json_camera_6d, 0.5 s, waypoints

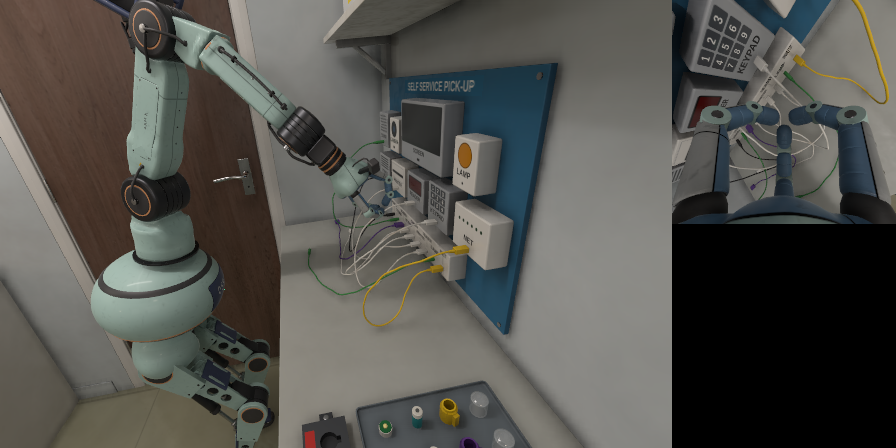R 108 -34 710, 71 60 36, -67 74 9, 13, tips 0 -14 132, 13 7 132, -12 7 133. Base. Camera 539, -9 -90 -42
{"arm": {"position": [0.108, -0.034, 0.710], "rotation": [0.211, 0.310, -0.927, -0.671, 0.736, 0.093], "gripper": 0.013, "thumb": [0.000, -0.014, 0.132], "index": [0.013, 0.007, 0.132], "middle": [-0.012, 0.007, 0.133]}, "base": [0.000, 0.000, 0.000]}

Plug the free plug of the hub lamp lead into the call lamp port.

{"arm": {"position": [0.057, -0.018, 0.746], "rotation": [0.314, 0.266, -0.911, -0.688, 0.725, -0.025], "gripper": 0.027, "thumb": [0.000, -0.021, 0.132], "index": [0.019, 0.011, 0.132], "middle": [-0.018, 0.010, 0.133]}, "base": [0.000, 0.000, 0.000]}
